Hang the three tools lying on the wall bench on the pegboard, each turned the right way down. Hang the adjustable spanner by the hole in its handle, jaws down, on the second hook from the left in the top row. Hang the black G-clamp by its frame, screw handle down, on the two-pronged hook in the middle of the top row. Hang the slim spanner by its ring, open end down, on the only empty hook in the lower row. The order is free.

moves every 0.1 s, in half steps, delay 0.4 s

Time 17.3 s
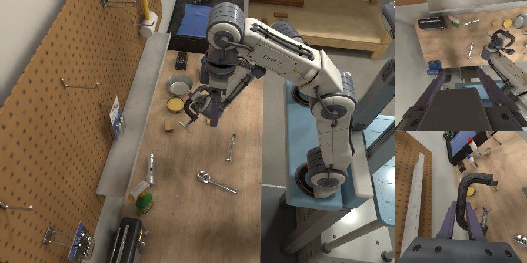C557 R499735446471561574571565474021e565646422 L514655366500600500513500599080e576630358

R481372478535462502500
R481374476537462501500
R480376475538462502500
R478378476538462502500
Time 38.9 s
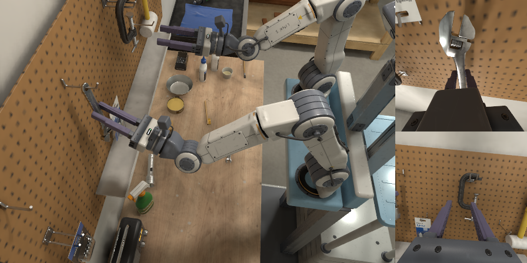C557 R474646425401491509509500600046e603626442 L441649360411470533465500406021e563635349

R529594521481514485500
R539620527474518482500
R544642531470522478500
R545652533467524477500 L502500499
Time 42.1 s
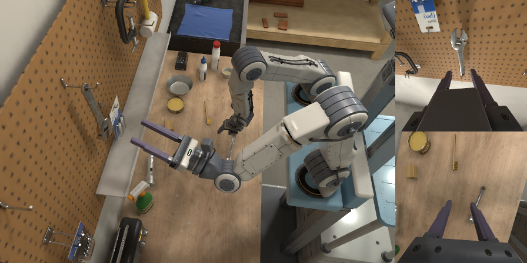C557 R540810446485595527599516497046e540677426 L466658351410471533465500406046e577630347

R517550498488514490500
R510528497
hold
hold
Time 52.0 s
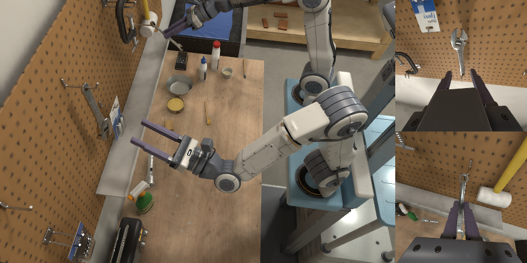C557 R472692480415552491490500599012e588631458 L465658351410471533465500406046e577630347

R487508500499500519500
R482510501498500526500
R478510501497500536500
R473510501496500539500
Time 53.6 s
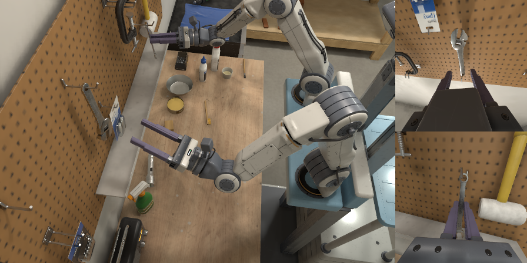C557 R457697481401499490490500599012e566644467 L465658352410471533465500406046e577630347

hold
R500502500499500498534
hold
hold
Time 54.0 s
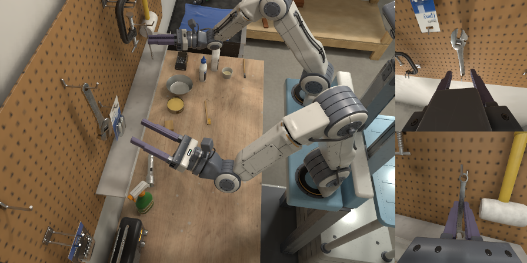C557 R456697480401495490490500600012e564646468 L466658351410471533465500406046e577630347

hold
R503498501
R520500503
R541502505
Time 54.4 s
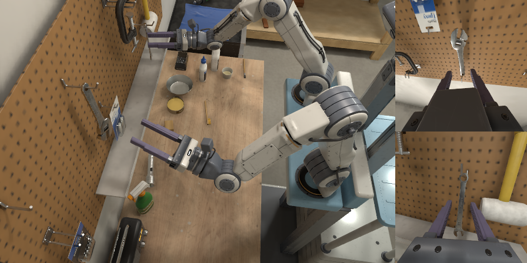C557 R456698480401496490490500600046e564646468 L465658351410471533465500406046e577630347

R572504507
R597504507
R614506509
R619504511
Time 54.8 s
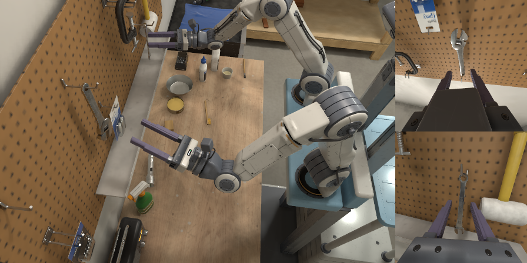C557 R458698481401496490490500600046e565645468 L465658351410471533465500406046e577630347

R608504510
R589504509
R557502506
R530502502
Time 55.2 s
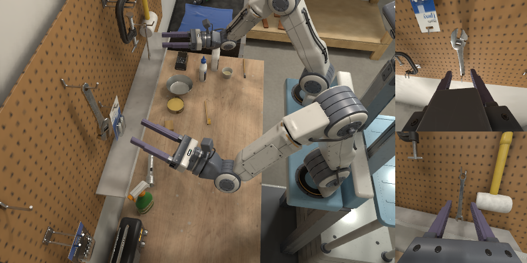C557 R474699482401496490490500600046e573640469 L465658351410471534465500406046e577630347

hold
hold
hold
hold
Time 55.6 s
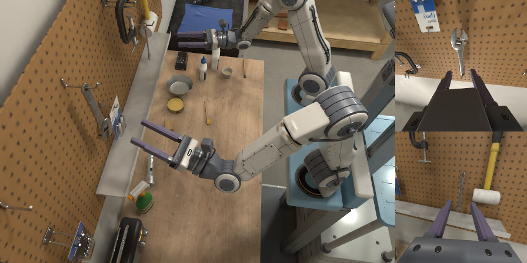C557 R485699483401496490490500600046e578638470 L466658351410471533465500406046e577630347

hold
hold
hold
hold
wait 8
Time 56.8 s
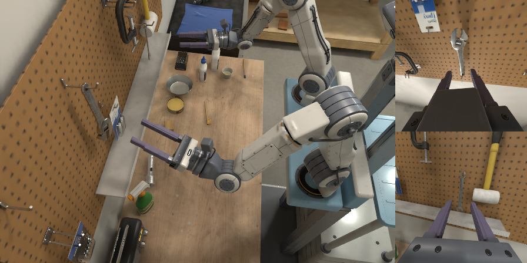C557 R485699483401496490490500600046e578638470 L465658351410471533465500406046e577630347

hold
hold
hold
hold
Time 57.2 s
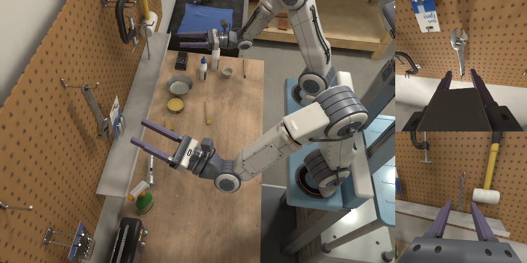C557 R485699483401496490490500600046e578638470 L465658351410471533465500406046e577630347

done
